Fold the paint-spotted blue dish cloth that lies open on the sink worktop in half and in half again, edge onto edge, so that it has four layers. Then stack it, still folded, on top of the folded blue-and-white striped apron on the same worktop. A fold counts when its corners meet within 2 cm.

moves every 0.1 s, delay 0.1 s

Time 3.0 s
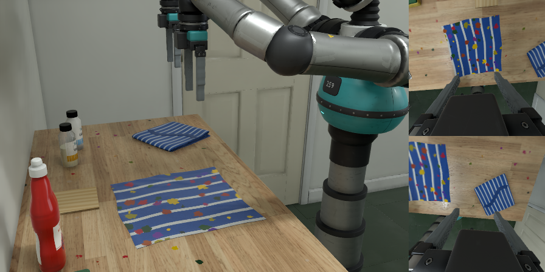C521 R478563559501600500471500596080e537502590 L493566481499600500470500596080e537533438

hold
R500500501
R500500503
R501500508
R502501513500501501500
R504502519500502501500e509501510
R505503523500502500500e511502512
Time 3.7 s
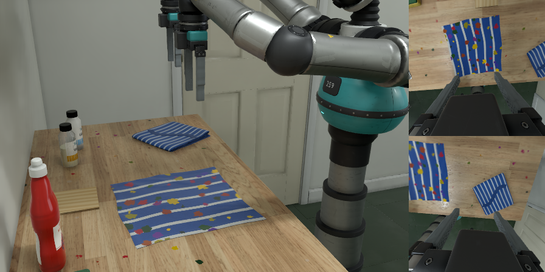C521 R478564563500600500472500596080e539503593 L493566481499600500471500596080e537533438

R506504526500502500500e512505515
R508507528499501500500e514508518
R511510530499501500500e516510519
R513513529498501499500e517514520
R514517527498500499500e516517520
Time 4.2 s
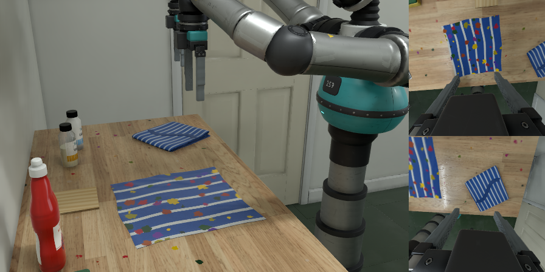C521 R483567577500600498475501597080e547508603 L493566481499600500471500596080e537533438

R516522524497498498500e516520520
R517526519496497498500e513523519
R517530512495495497500
R517533504494493497500
R516535496494491497500e506533513
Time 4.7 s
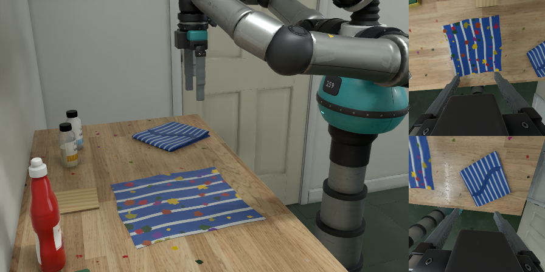C521 R492581587504599490469511594080e555521613 L493566481499600500471500596080e537533438

R514535488493489497500e502536510
R513536479493486498500e497537506
R511534471493483499500e493537503
R509530463493481499500
R507526458493479500500
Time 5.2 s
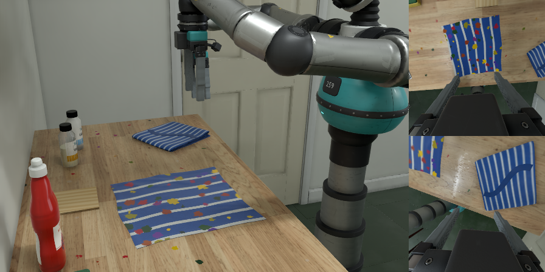C521 R499600576511597479446524581080e553540615 L493566481499600500470500596080e537533438

R507523455494477501500e480530491
R506518452495476503500e479524488
R505512451496475504500e475519484
R505509453498474505500e473515481
R505505455499474506500e473509480
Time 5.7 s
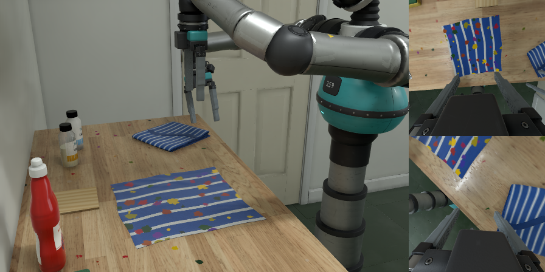C521 R501610551517596477416527547080e540553608 L493566481499600500470500596080e537533438

R506503459500475506500e474505479
R505500463500476507500e476502479
R505499467501477508500e477498478
R504498471502478508500e479495479
R504497475503480507500e480492479
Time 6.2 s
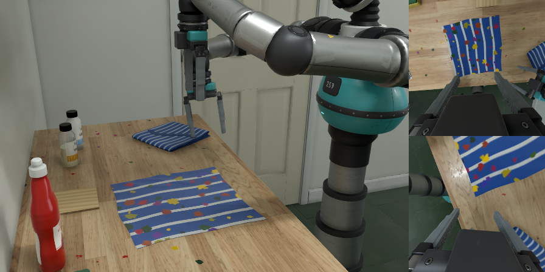C521 R503610531513598486401514505080e527554597 L493566481499600500471500596080e537533438

R503496480504482507500e483492481
R502496485504483507500e486492483
R502497487503485506500e489490487
R501497490503488505500e491491489
R500497493503491504500e493493491
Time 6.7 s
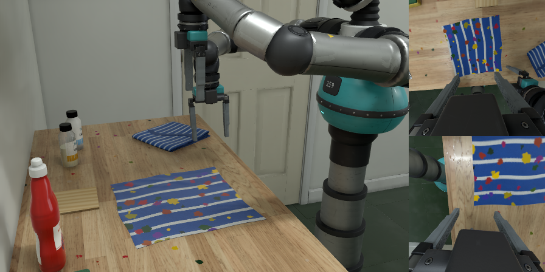C521 R504609522504600496403503474080e519549588 L493566481499600500471500596080e537533438

R500498495502493503500e495493493
R500499496501496502500
R500499498501498501500
hold
hold
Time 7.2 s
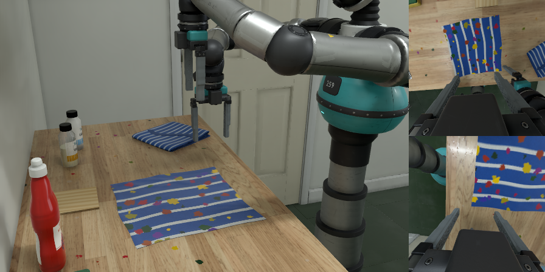C521 R504608520500600500406500465080e518547586 L493566481499600500471500596080e537533438

R500502500500500500495 L506509496500507500495e505501488
R500504500500500500489 L513518491500514500489e510500477
R501504500 L517523488500517500500e512499474
R500504500500500500492 L517523488500517500494e513498475
R500504501 L517523489500517500500e514496476
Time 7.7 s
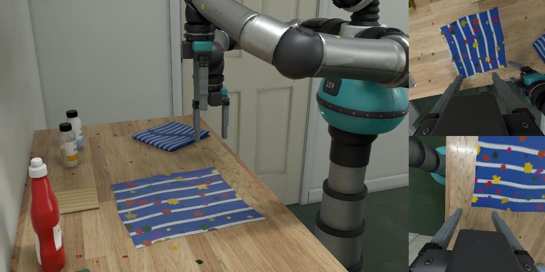C521 R504609520500600500406500465065e518548586 L498574477499600500490500599065e541533428

R500504500500500500494 L517523489500518499494e513500479
R500504500 L517524488500518499500e511509481
R500505500500500500495 L516524489500517499495e510514483
R500504500 L516524489500517500500e512514482
R500504500500500500494 L517524488500517500494
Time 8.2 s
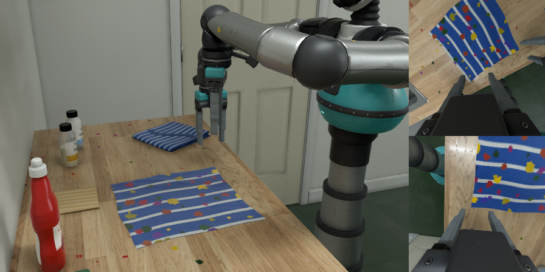C521 R504611520500600500406500465052e518549586 L507587471500600500522500597052e547537417

R500504500 L517523489500518500500
R500505500500500500494 L516524489500518500494
R500504500 L516524489500517499500
R500504500500500500494 L517523488500517499494
R500504500 L517523488500517500500
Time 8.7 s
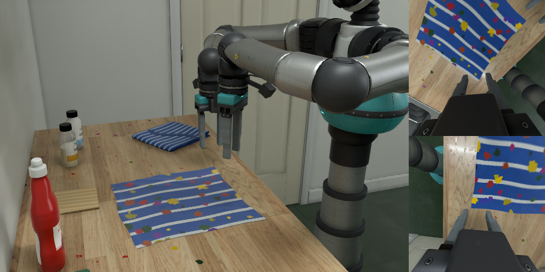C521 R504614520500600500406500465036e518550586 L516600465500600500553500585036e554544409

R500504500500500500495 L517524489500517500495
R500505500 L516524489500517500500
R500507500500500500496 L515525490500518500496
R500510500 L514526490500518500500
R500513500 L511527492500517500500
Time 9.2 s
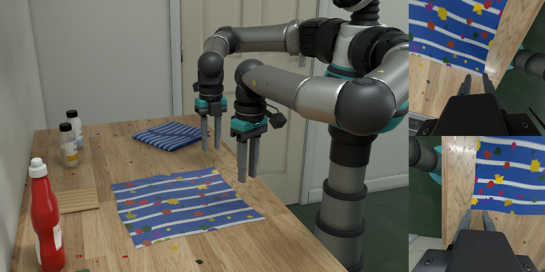C521 R504617520500600500406500465025e518551586 L525613459500600500578500563025e562551403

R500520500 L508530494500517500500
R500526500 L505531496500517500500e504511500
R500526500 L502528498500514500500e501508501
R500522501500500501503 L500523500500511500503
R500512501 L500513501500506500500
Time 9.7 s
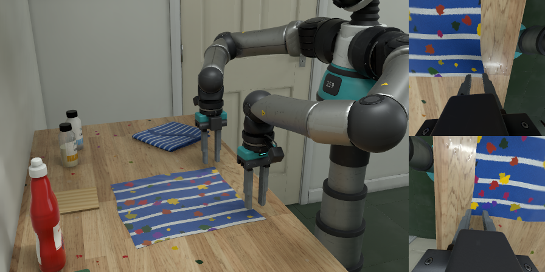C521 R504628520500600500406500465027e518556585 L528628457500600500593500538026e565556402

R500504500499500500496 L500504500500502500496
L500500500
R500500500500500500500
hold
hold
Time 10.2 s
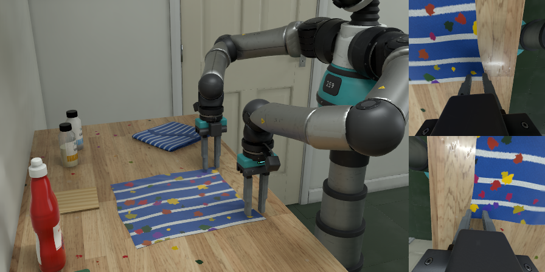C521 R504630520500600500406500465024e518557585 L528630457500600500594500535024e565557402

R500501501 L501501500
R499504504 L503504500
R499507505 L503507500
R499508503 L502508500
R500507500 L501507500
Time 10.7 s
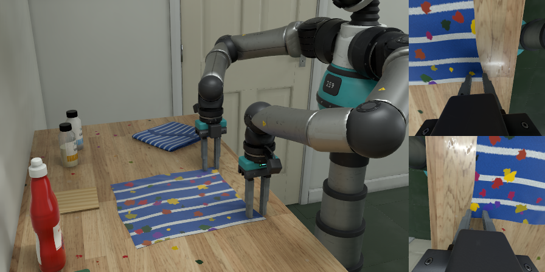C521 R503632521500600500406500465024e519558586 L529633457500600500594500535024e565558402

R500507500 L500505500
L500504500
hold
hold
R499506500500500500490 L499504500500500500490
R498504499500500500490 L498503500500500500490
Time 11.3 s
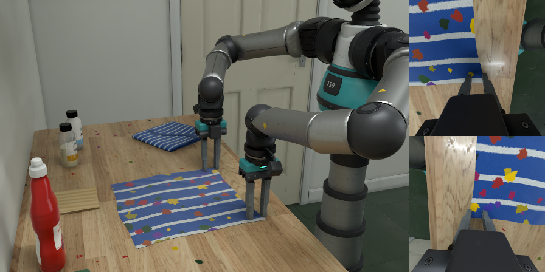C521 R503633521500600500406500465021e519558585 L529633457499600500594500535019e565559402

R496503499500500500490 L497503499500500499490
R496503499 L496503498500500499496
R496503499500501500496 L496502498500500500497
R496503499 L496502498500500500497
R496503499500500500495 L496503498500500500495
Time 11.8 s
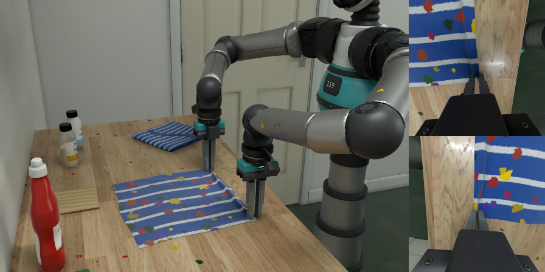C521 R502632520500600500406500466004e518558584 L527633456500600500594500534004e564558403

R496503499 L497503498
R496503499 L497502498
hold
hold
R499502500 L499503499
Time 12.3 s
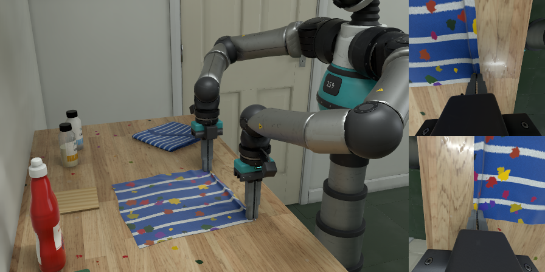C521 R501632520500600500406500465002e518558584 L526633456500600500594500534002e564558403

hold
hold
R512500505 L512501503
R524498510 L525498508
R531496513 L533496511
R531494512 L532494511499499500500
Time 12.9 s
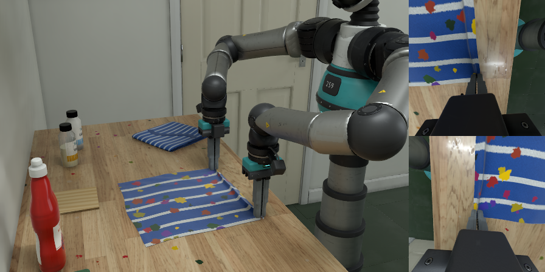C521 R509632523499600499406499465002e521558589 L535632459500600500594500534002e567559402

R525491510501500499500 L525490509
R515486506 L516485506
R493478498 L494477497500500499500
R474471490 L475471489
R464467486 L465467486
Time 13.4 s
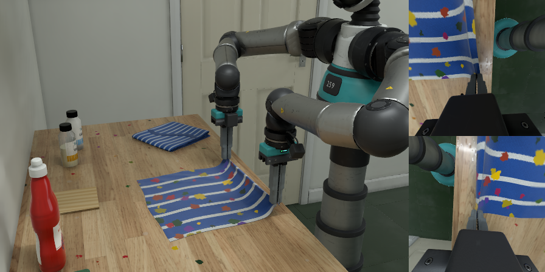C521 R511622524500600500406500465002e521554590 L537622460500600500594500535002e567555400

R463467485 L464467486
R461471485e486484480 L462470485
R459478484e487488479 L460477484
R456491483e487497474 L457491483
R455505482500500501500e487502470 L456504482
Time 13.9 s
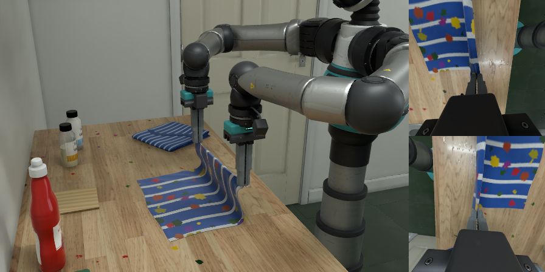C521 R490609516501600500406501465002e514548579 L515609452500600500594500535002e561547404

R456518483 L457517483
R459524484 L460525484
R467525488 L467525487500500501500e485507514
R475520491 L476519490e489505511
R486511495 L487510494
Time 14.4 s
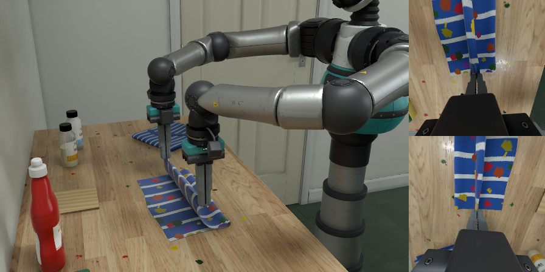C521 R470619509501600500406501465002e509553564 L496619444501600500594499535002e553551411

R495504498 L496505498
hold
hold
hold
R495507497 L494506496
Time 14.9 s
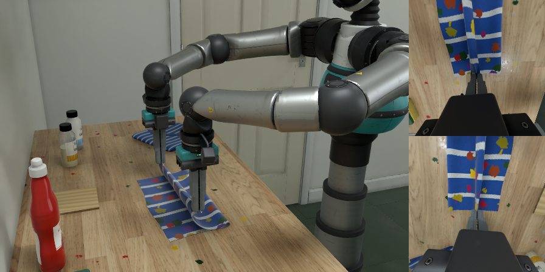C521 R469620508500600500406500465002e509553563 L495620444500600500594500535002e553552412

R490514494 L489513493
R487518493 L486517493
R486518493 L486516494
R488515495 L488513495
R490512496 L491511496
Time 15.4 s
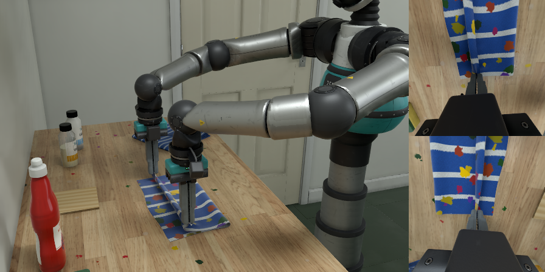C521 R463628505501600500406501465002e508557554 L488628441500600500594500535002e549555416

R494507498 L495506498
hold
hold
hold
R499498500500500501514 L498500499500501500512
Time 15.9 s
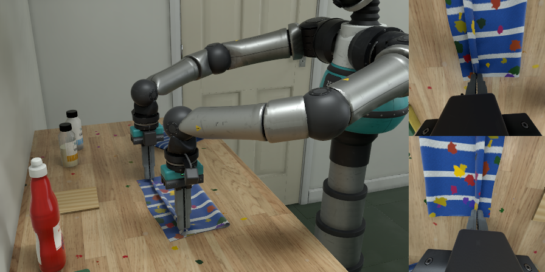C521 R461630505500600500406500465002e508558552 L487629440500600500594500535002e549556418

R499495500500500501521 L497498499500501500521
R498487499 L497489500
R498478499500501500516 L498479499500499500513
R499472499500504500500 L503472493500498500500
R500472499499509500500 L509470488500498500500
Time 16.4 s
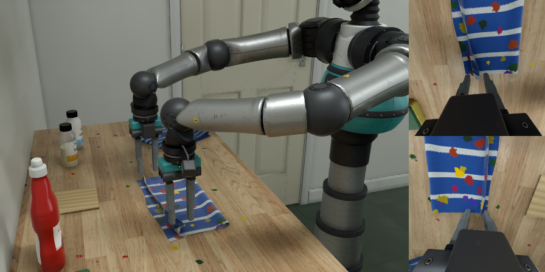C521 R460621504499600500405499468029e508554553 L487621439500600500593500536030e549553416

R503481500498514500500 L515477483500496500500
R505491502498517500500 L520486480500495500500
R505497502498518500500e500497510 L522492479500495499500e523492479
R505499501498518499505e501497509 L522493479500495499500
R505499502498518500500 L522494478500495500500
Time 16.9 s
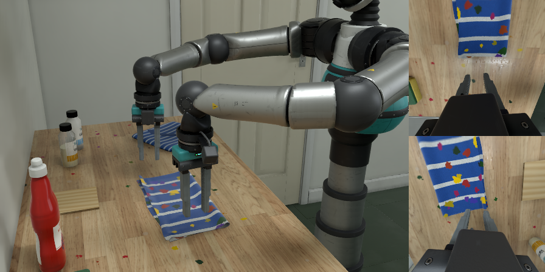C521 R463616505498600497400498497029e508552558 L496613428500600499590500543030e559548405

R506499502498518500503 L523494479500495500500
R506498502497518500500 L523494479500494500500
R505499502497518500500 L522494479500494499500
R505499503498518500500 L522494478500495499500
R506499502498518499503 L523493478500495500500
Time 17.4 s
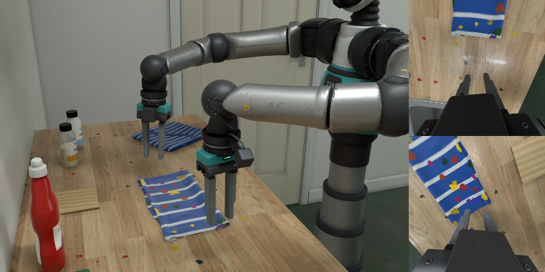C521 R466615506496600494405498531032e509552564 L508610417500600499585500552030e572547397

R506499502498518500500 L523493478500495500500
R505499502498518500500 L522494479500495500500
R505499503497518500500 L522494479500495500500
R505499503497518500500 L523494479500495499500
R505500502498518500504e502497508 L522493479500495499500
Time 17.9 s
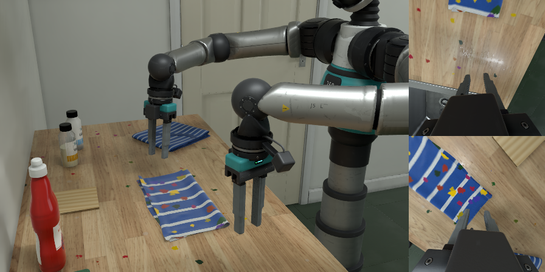C521 R468615507492599491421499561033e511553569 L520607405500600499580500560030e586545391

R505502501498518499500 L521494479500494500500
R504506502498518499500 L521494479500494500500
R503510502498518500500 L522494481500495500500
R502517501498518500500 L520494482500495500500
R501522501498517500500 L519495482500495500500
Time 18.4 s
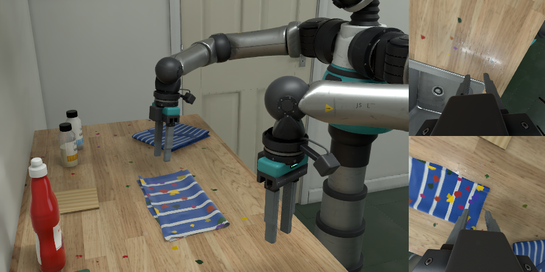C521 R470619508489599491445502584037e512555572 L532603394500600499573501568030e598544389

R500524501498516500503 L516496484500496500500
R500522500498513500500 L513497487500496499500
R500514499499508500496 L508498493
L503499497500499500500
hold
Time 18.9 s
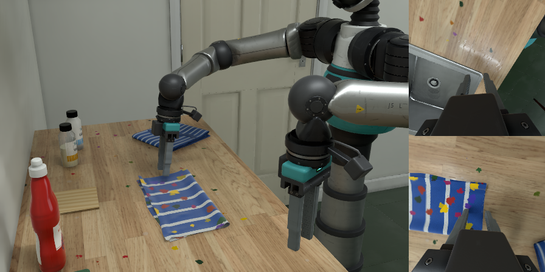C521 R470628508487599491463504593035e512559571 L537602388500600500569500572030e604544388

hold
hold
hold
R500502501500499500500
R500506503500498500500
R500510504500498500500
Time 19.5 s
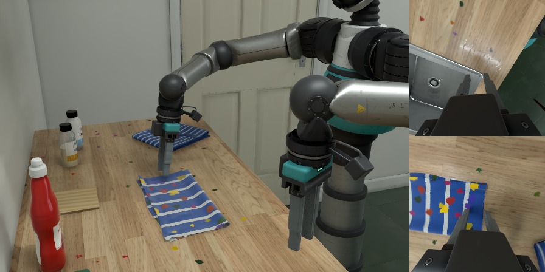C521 R470629509487599490461504592035e513560572 L537602388500600499569500572030e604544388

R500512503
R500511501
R500508499
R500507499
R500507499499499500500
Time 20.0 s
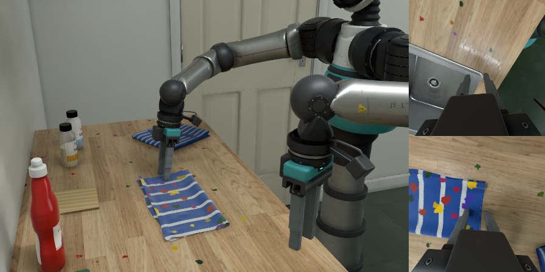C521 R470632509487599491460503592035e513561571 L537601388500600499569500572030e604544388

hold
hold
R500507499499500499492
R501506497
R502504495499500500483
R503504494
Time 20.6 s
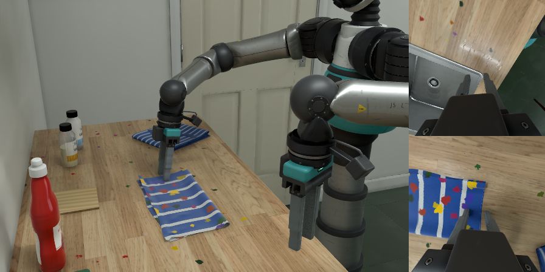C521 R470632509486599491461503592035e513561572 L537602389500600499569500572030e604544388

R504503492499499499474
R505503490
R504503493499499499471
R503503496
R502503497
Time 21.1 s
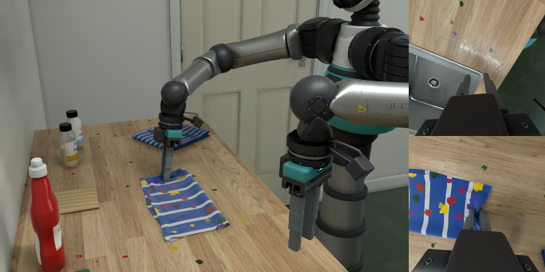C521 R472632506487599490460504591004e513562570 L537602388500600499569500572030e604544388

R502503497
hold
R502504499
hold
hold
R501503499
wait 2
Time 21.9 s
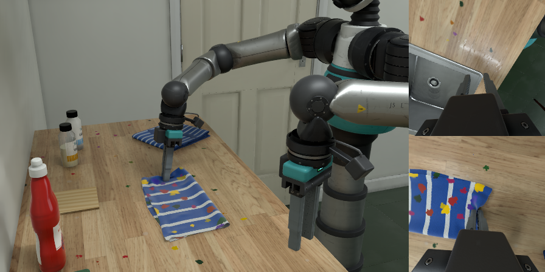C521 R472632505487599490460504591003e513562569 L537602388500600499569500572030e604544388

R504491492
R508478484500501499500
R509468477501502499500
R511466474501502498500
R512467470502501497500
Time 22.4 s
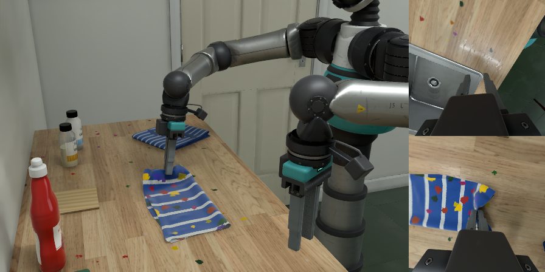C521 R475621496488599491461504592003e510558564 L537602388500600499569500572030e604544388

R512469467502502497500
R513474463502503497500
R515481461502503497500e497488462
R516493459502503497500
R515505459502503497500
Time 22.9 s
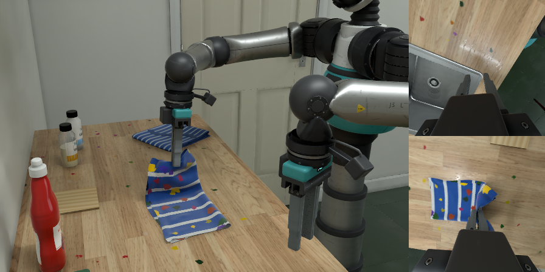C521 R482609476493600495466503594003e507552544 L537601388500600499569500572030e604543388

R515516460503504496500
R514522462503504496500
R514524465502503497500
R512524469501502498500
R510524473501502499500
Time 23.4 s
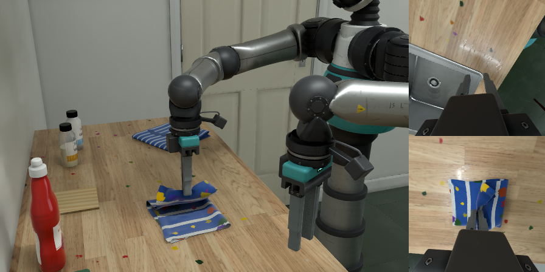C521 R489620457500600500472500596003e513557520 L537602388500600499569500572030e604543388

R509523476501502499500
R508521480
R505517486500501500500
R502510492
hold
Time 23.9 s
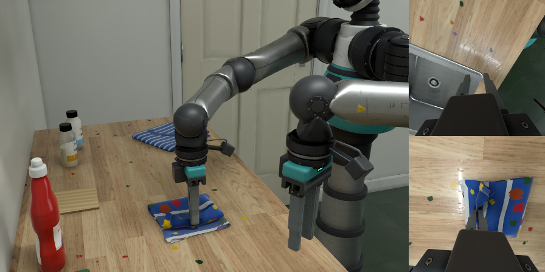C521 R492629448502600501474500596003e520560508 L537602388500600499569500572030e604543388

hold
hold
R500498500500500500514
R501497499501500500523
R501493499
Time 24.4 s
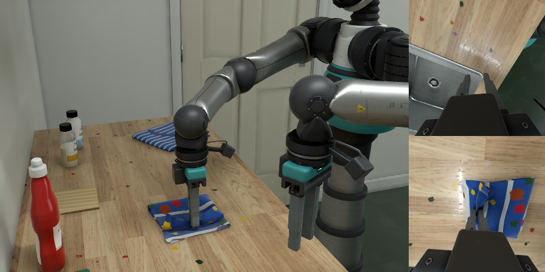C521 R492629447502600501474499596014e521560507 L537602388500600499569500572030e604543388

R501488499500500500519
R499477500
R498469504499499499503
R492473519499498499500e481486527
R485484536498497500500
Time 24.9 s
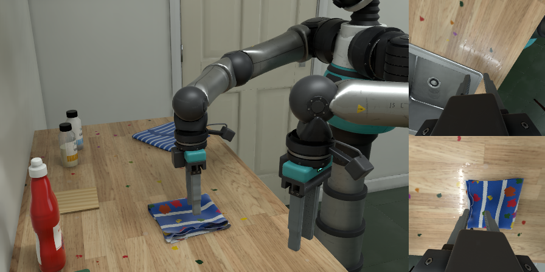C521 R491617450502600500472500596035e516555513 L537602388500600500569500572030e604543388

R482494545497497500500 L499500501
R482501546497497499500
R486512538498496499500
R490521527499497500500
R495524514499498500500
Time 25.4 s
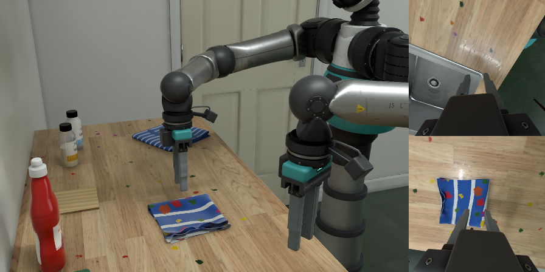C521 R484620471502600496467505594035e509558536 L537602389500600500569500572030e604544388

R498523505
R500514501500499500500
R500505499
hold
hold
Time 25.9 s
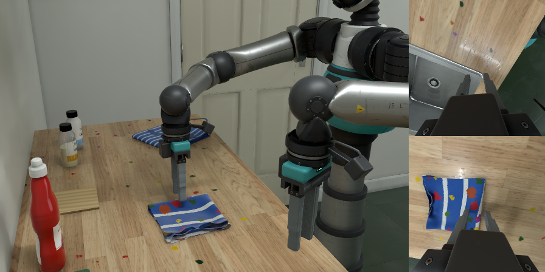C521 R483626472502600495465506594035e510562537 L537602388500600499569500572030e604544388

R500501500
R501505500
R501511499
R501515499
R500515499
R500511500
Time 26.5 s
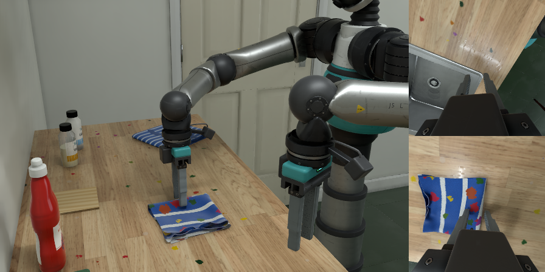C521 R484631472502600495465506594035e511564536 L537602388500600499569500572030e604544388

R500507500
hold
hold
R500506499500500499492
R501505498
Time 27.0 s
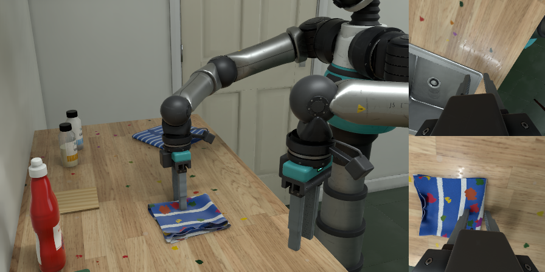C521 R484632472502600495465505594035e511565535 L537602389500600499569500572030e604544388

R502504495499500500485
R502503495
R502503496500500500491
R502503496
R502504496500500500495
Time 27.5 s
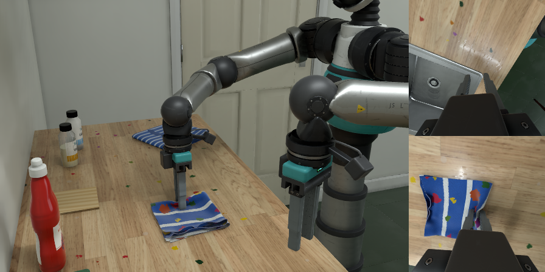C521 R484632469502600494465506594011e511565534 L537602389500600499569500572030e604544388

R503503495500500500495
R503504495
R502503497
hold
R501503499
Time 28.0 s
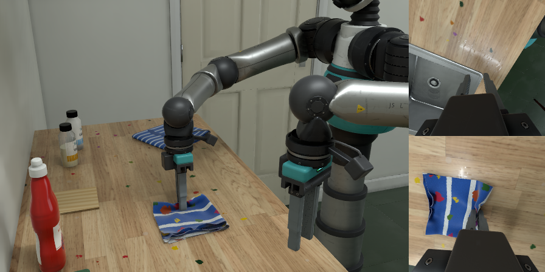C521 R485632468502600494465506594004e511565532 L537602389500600499569500572030e604544388

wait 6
R501502500
hold
hold
R501502499
hold
hold
